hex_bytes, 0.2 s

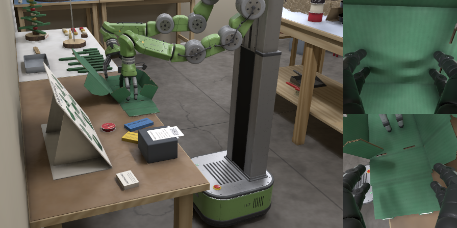R -273 687 1983, 26 73 -64, -97 18 -19, 116, tips 19 -66 147, 18 66 147, -18 66 147, -18 -66 147. L -202 717 1767, -4 100 -1, 34 0 -94, 114, tips 18 65 147, 18 -65 147, -18 -64 147, -18 64 146. Base. Camera 1574, 0 42 91, 100 -1 0

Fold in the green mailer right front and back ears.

8A090E80D841870A430CD8007F080080081A80080080F8008007F18008017FA7FF80080080035C8057F2803800800800800800800800800800800800800
